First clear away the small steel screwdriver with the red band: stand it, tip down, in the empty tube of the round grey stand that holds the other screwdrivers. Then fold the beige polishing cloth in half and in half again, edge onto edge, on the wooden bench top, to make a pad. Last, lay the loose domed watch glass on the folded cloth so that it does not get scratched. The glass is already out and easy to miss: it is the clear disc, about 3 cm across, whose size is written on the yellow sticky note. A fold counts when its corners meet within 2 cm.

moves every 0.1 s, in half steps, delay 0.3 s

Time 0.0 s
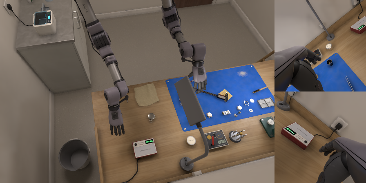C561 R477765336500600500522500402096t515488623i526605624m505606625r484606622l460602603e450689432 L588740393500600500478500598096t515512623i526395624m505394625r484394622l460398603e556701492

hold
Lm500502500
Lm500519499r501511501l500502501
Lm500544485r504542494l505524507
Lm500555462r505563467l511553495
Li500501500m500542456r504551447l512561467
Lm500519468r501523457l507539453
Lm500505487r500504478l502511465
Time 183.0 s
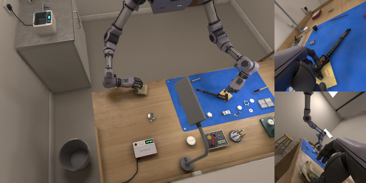C561 R505784416568573495573433513044t515517624i523576625m505576625r487576621l466577609e455741487 L670785410499600499567502575022t515480608i523428609m505456574r489460566l473462559e648737496

R501498507
R502498505
R501500503
hold
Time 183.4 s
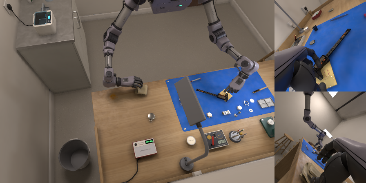C561 R505783417568573495573433513044t515517624i523576625m505576625r487576621l466577609e454741489 L670785410499600499567502575022t515480608i523428609m505456574r489460566l473462559e648737496

hold
R503500504
R506500506
R505500507
R505500507
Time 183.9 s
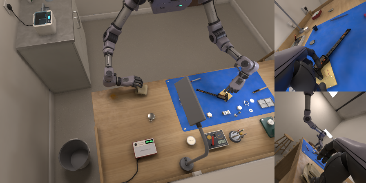C561 R505783418568573495573433513044t515517624i523576625m505576625r487576621l466577609e454741490 L670785410499600499567502575023t515480608i523428609m505456574r489460566l473462559e648737496

R505502507
R506502506
R506500506
R505500507
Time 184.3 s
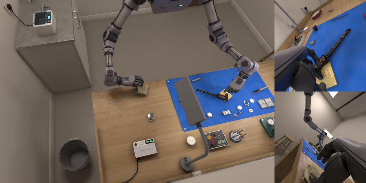C561 R506783419568573495573433513044t515517624i523576625m505576625r487576621l466577609e453741491 L670785410499600499567502575022t515480608i523428609m505456574r489460566l473462559e648737496

hold
hold
hold
R500502500
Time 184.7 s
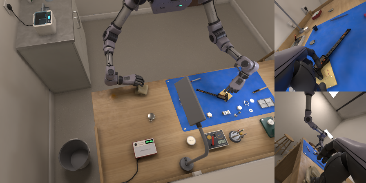C561 R507784421568573495573433513044t515517624i523576625m505576625r487576621l466577609e453741492 L670785410499600499567502575022t515480608i523428609m505456574r489460566l473462559e648737496

R500504500
R497504501
R494502499
R490500497
R490498497
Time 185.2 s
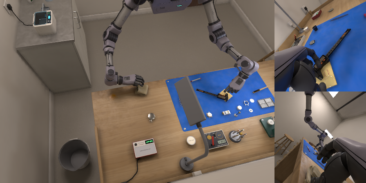C561 R507784421568573495573433513044t515517624i523576625m505576625r487576621l466577609e453741493 L670785410499600499567502575022t515480608i523428609m505456574r489460566l473462559e648737496

R490498497
R490496494
R485494490
R483492486
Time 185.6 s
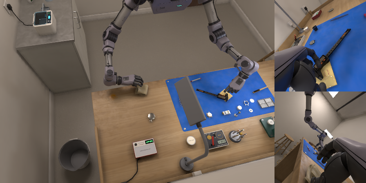C561 R505784420568573495573433513044t515517624i523576625m505576625r487576621l466577609e452741492 L670785410499600499567502575022t515480608i523428609m505456574r489460566l473462559e648737496

R484492487
R487494490
R493496496
hold
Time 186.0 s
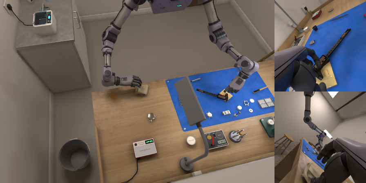C561 R502783418568573495573433513044t515517624i523576625m505576625r487576621l466577609e452740490 L670785410499600499567502575022t515480608i523428609m505456574r489460566l473462559e648737496

hold
hold
R497486498
R492468498499500502500
R491454495502502505500
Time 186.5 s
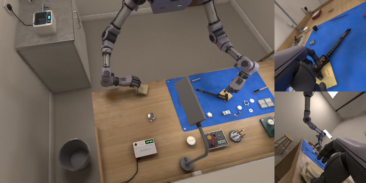C561 R501782417568573495573433513044t515517624i523576625m505576625r487576621l466577609e452739489 L670785410499600499567502575022t515480608i523428609m505456574r489460566l473462559e648737496

R492450493503506511500
R496460491505512519500
R500472488508516527500
R503478486510518528500
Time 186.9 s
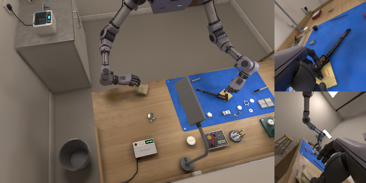C561 R499776416567574495574434513044t515517624i523576625m505576625r487576621l466577609e448736490 L670785410499600499567502575022t515480608i523428609m505456574r489460566l473462559e648737496

R504476484509518530500
R503478486509518530500
R504480489509518530500
R505480487509520530500
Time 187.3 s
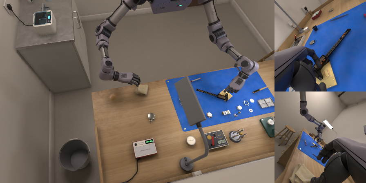C561 R499770414552585493586448501044t515517624i523576625m505576625r487576621l466577609e441731492 L670785410499600499567502575022t515480608i523428609m505456574r489460566l473462559e648737496

R504478484509518530500
R504478484509518530500 L500504500
R504480484509518530500 L501508503
R502484488507516524500 L501510503
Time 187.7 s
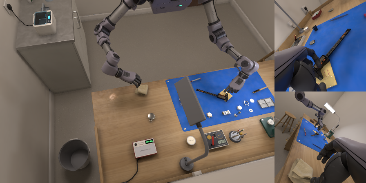C561 R498766411530595494594469486044t515517624i523576625m505577625r487576621l466577609e440730492 L670785410499600499567502575022t515480608i523428609m505456574r489460566l473462559e648737496

R502484488506514522500 L501510503
R502488492505510516500 L499508502
R503492495503506511500 L501508503
R501498498502504508500 L500506504
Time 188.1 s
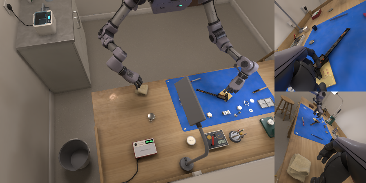C561 R498762408510599498596490472044t515517624i523576625m505577625r487576621l466577609e447735488 L670787410499600499566502575023t515480608i523428609m505456574r489460566l473462559e648737496

hold
L500500500
hold
hold
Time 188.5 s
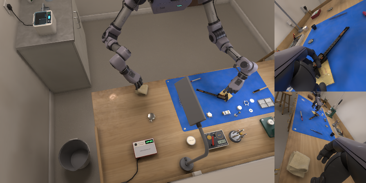C561 R498760407500600500594500467044t515517624i523576625m505577625r487576621l466577609e453738485 L670788410499600499567502575023t515480608i523428609m505456574r489460566l473462559e648737496

L500504500
L500510500
L500512500
L500510500
L500512500
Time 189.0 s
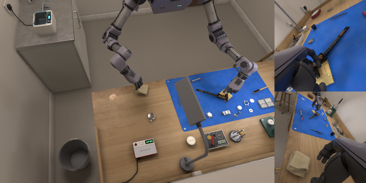C561 R498760407500600500594500466044t515517624i523576625m505577625r487576621l466577609e453738485 L670789410499600499567502575023t515480608i523428609m505456574r489460566l473462559e648737496

L500512500
L500510500
L500508500
L500508500
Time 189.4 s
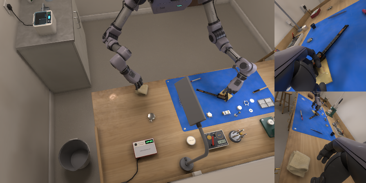C561 R498760407500600500594500466044t515517624i523576625m505577625r487576621l466577609e453738485 L670791410499600499566502575023t515480608i523428609m505456574r489460566l473462559e648737496

L500506500
L500506500
L500506500
L500508500
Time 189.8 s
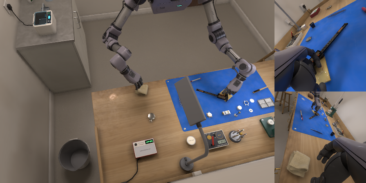C561 R498760407500600500594500466044t515517624i523576625m505577625r487576621l466577609e453739485 L670793411499600499567502575023t515480608i523428609m505456574r489460566l473462559e648737495

L500508500
L500506500
L500506500
L500500500i500499501
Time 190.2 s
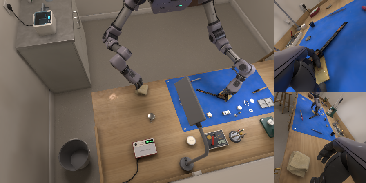C561 R498760407500600500594500466044t515517624i523576625m505577625r487576621l466577609e453738485 L670795411499600499566502575023t515480608i523428609m505456574r489460566l473462559e648737495

hold
hold
Li500499501
hold
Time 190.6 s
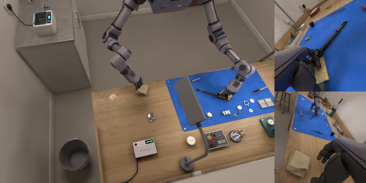C561 R498760407500600500594500466044t515517624i523576625m505577625r487576621l466577609e453738485 L670795410499600499567502575022t515480608i523428609m505456574r489460566l473462559e647737495

hold
Lt500496500i500502501
Lt500494500i499505500
hold
Li499505500
Li499505500
hold
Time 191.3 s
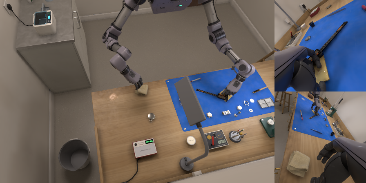C561 R498760407500600500594500466044t515517624i523576625m505577625r487576621l466577609e453738485 L670795410499600499567502575017t515476608i523431610m505456574r489460566l473462559e647737495

Lt500499500i499505500
Lt500497500i499505500
Lt500500499i500501500
Lt501497498i500503498m500500498r500500497l500500498
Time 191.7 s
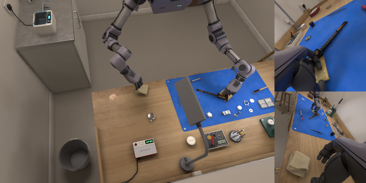C561 R498760407500600500594500466044t515517624i523576625m505577625r487576621l466577609e453738485 L670795410499600499567502575013t515474608i522436609m505456574r489460566l473462559e647737495

Lm500500497
Lt501495499i500504498m500500497r500500497l500500497
Lm500500497r500500497
Lm500500497r500500497l500500498
Lm500500497r500500497l500500498
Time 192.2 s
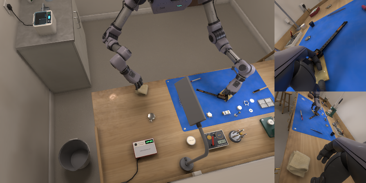C561 R498760407500600500594500466044t515517624i523576625m505577625r487576621l466577609e453738485 L670795410499600499567502575012t515474608i522437609m505456572r489460564l473462558e647737495

L500498500
L500488500m500500497r500499498l500499498
L500480500
L500478500
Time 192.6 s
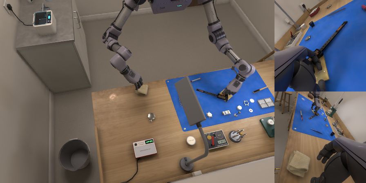C561 R498760407500600500594500466044t515517624i523576625m505577625r487576621l466577609e453738485 L670795410499600499567502575012t516474608i522437609m505456568r489460560l473462555e647737495

L500476500m500499498r500499499l500499499
L500472500
L499464502
L499450502500498500500
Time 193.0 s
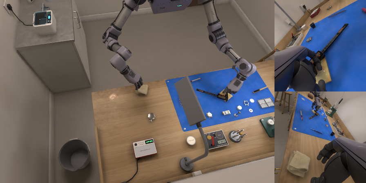C561 R498760407500600500594500466044t515517624i523576625m505577625r487576621l466577609e453738485 L670792410499600499566502575012t515474609i522437609m505456566r488459559l473461553e648737496

L491444511500492500500
L480456528502480501500
L467470543502468501500
L460484551499464502500
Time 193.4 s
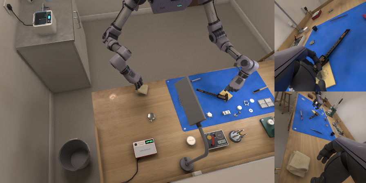C561 R498760407500600500594500466044t515517624i523576625m505577625r487576621l466577609e453738485 L670783411499600498566502575013t515474609i522437609m505455564r488458558l472460552e649738497

L458490550499462502500
L459492548501462503500
L459492548502462501500
L460492551500464500500
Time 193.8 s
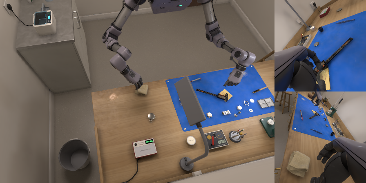C561 R498760407500600500594500466044t515517624i523576625m505577625r487576621l466577609e453738485 L664776419500600498550502587013t515474609i522437609m505455564r488458558l472460552e647747510

L461492549500464500500
L462492548502464501500
L464494544502466501500
L468494537500472500500
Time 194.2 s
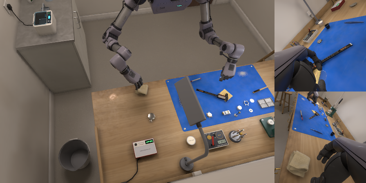C561 R498760407500600500594500466044t515517624i523576625m505577625r487576621l466577609e453738485 L655774429500600498524502597013t515474609i522437609m505455564r488458558l472460552e638755524

L476496530500478500500
L483496523502482501500
L490498515503488499500
hold
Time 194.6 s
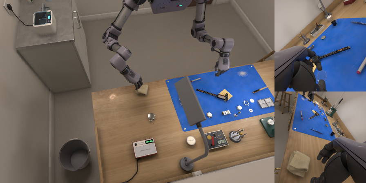C561 R498760407500600500594500466044t515517624i523576625m505577625r487576621l466577609e453738485 L648772439500600498499502600013t515474609i522437609m505455564r488458558l472460552e624760532

hold
hold
hold
B500500498
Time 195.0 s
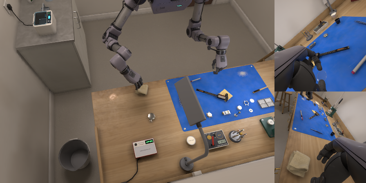C561 R498760407500600500594500466044t515517624i523576625m505577625r487576621l466577609e453738485 L645772442500600498490502599013t515474609i522437609m505455564r488458558l472460552e617761533

B500500492
B500500484
B500500474
B500500464
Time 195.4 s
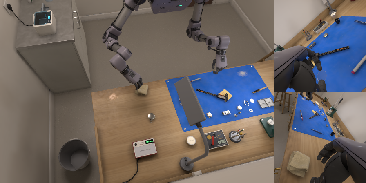C561 R498760407500600500594500466044t515517624i523576625m505577625r487576621l466577609e453738485 L645772442500600498490502599013t515474609i522437609m505455564r488458558l472460552e617761533

B500500455
B500500448
B500500441
B500500434
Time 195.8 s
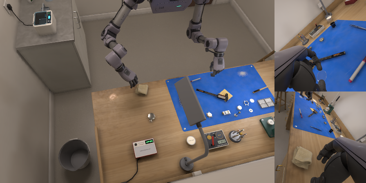C561 R489760411500600500591500460044t515517624i523576625m505577625r487576621l466577609e450738493 L638772436500600499497501600013t515474609i522437609m505455564r488458558l472460552e616761528

B500500429
L500500500499500502500 B500500423
B500500420
B500500420
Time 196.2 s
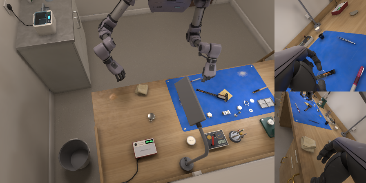C561 R467760424500600500583500445044t515517624i523576625m505577625r487576621l466577609e443738511 L619772423500600499514501599013t515474609i522437609m505455564r488458558l472460552e613761518

B500500418
B500500417
B500500417
B500500419
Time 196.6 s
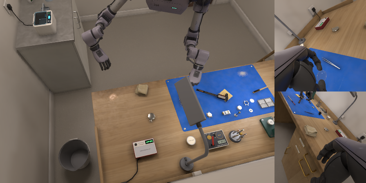C561 R443760448500600500568500427044t515517624i523576625m505577625r487576621l466577609e439738538 L589772411499600499537502593013t515474609i522437609m505455564r488458558l472460552e606761505

B500500423
B500500429
B500500435
B500500438
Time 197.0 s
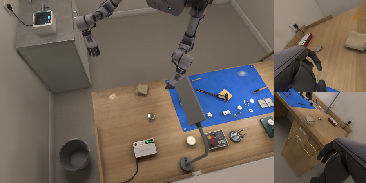C561 R423760478500600500548500412044t515517624i523576625m505577625r487576621l466577609e442738567 L557772406499600499559502581013t515474609i522437609m505455564r488458558l472460552e596761493

B500500446
B500500456
B500500463
B500500472
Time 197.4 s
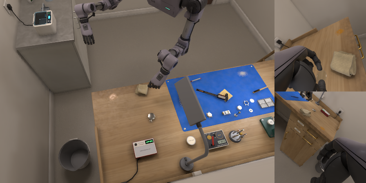C561 R413760505500600500530500404044t515517624i523576625m505577625r487576621l466577609e450738588 L530772409499600499574502568013t515474609i522437609m505455564r488458558l472460552e586761485

B500500482
B500500491
hold
hold
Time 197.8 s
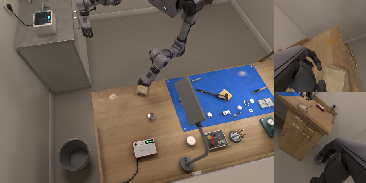C561 R410760522500600500518500402044t515517624i523576625m505577625r487576621l466577609e456738600 L515772412498600499581502559013t515474609i522437609m505455564r488458558l472460552e579761482

L500512500
L502526501
L502542501
L503550499
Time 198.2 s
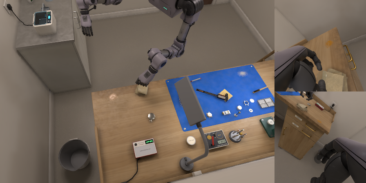C561 R410760524500600500517500401044t515517624i523576625m505577625r487576621l466577609e457738601 L513772413498600499582502558013t515474609i522437609m505455564r488458558l472460552e579761482

L503550499
L503544499
L502532501
L502522501
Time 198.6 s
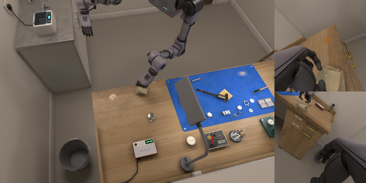C561 R410760524500600500517500401044t515517624i523576625m505577625r487576621l466577609e457738601 L513780413498600500582502558013t515474609i522437609m505455564r488458558l472460552e581761484

L500514500
L500510500
L500508500
L500510500
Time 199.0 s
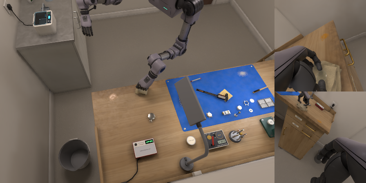C561 R410760524500600500517500401044t515517624i523576625m505577625r487576621l466577609e457738601 L514787413498600500582502557013t515474609i522437609m505455564r488458558l472460552e583761486

L500510500
L500508500
L500508500
L500508500
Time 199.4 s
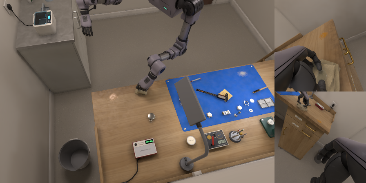C561 R410760524500600500517500401044t515517624i523576625m505577625r487576621l466577609e457738601 L514789413498600500582502558013t515474609i522437609m505455564r488458558l472460552e584761486

L500506500
hold
hold
hold
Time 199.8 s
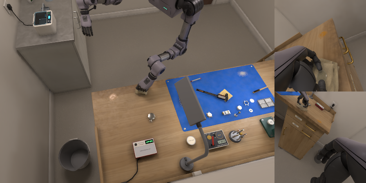C561 R410760524500600500517500401044t515517624i523576625m505577625r487576621l466577609e457738601 L514791413498600499582502558013t515474609i522437609m505455564r488458558l472460552e584761487

L500502500i500504499m500500501
Lt500500499i500499500m500501505r500501503l500501503
Lt500503500i501494500m500500506r500501506l500501505
Lt500505501i501492500m500500506
Lt500505500m500500506r500501505l500501504
Ll500501503
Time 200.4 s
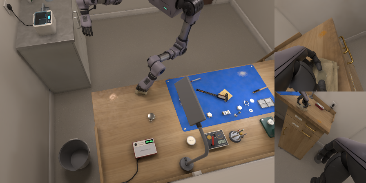C561 R410760524500600500517500401044t515517624i523576625m505577625r487576621l466577609e457738601 L514791413498600499582502558013t515474608i522437610m505456566r488459558l472461553e584761487

L500494500
L500486500r500500501
L500482500
L500482500
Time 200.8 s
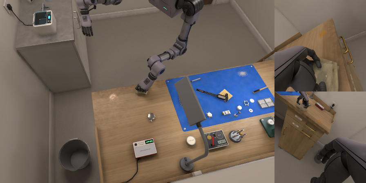C561 R410760524500600500517500401044t515517624i523576625m505577625r487576621l466577609e457738601 L514791413498600499582502558021t515479608i523429610m505456573r489460565l473462559e584761487

L500476500
L500470500
L502456501
L506444506
